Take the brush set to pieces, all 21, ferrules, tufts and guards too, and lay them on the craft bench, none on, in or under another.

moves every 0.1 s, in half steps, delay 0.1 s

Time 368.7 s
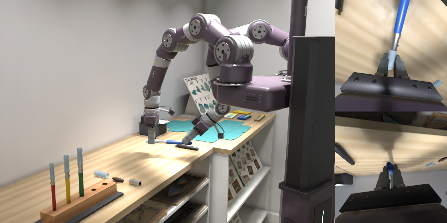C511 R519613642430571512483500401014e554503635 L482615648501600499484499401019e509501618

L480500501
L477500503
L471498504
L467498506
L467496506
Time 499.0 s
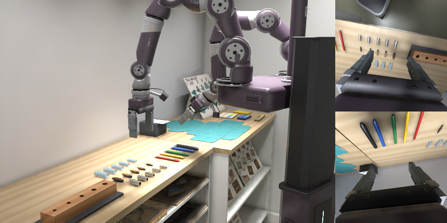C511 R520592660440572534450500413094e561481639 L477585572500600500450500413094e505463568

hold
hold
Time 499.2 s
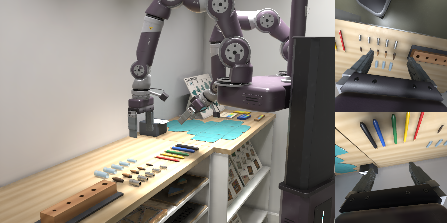C511 R520592660440572534450500413094e561481639 L477585572500600500450500413094e505463568

hold
hold
hold
hold
hold
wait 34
done
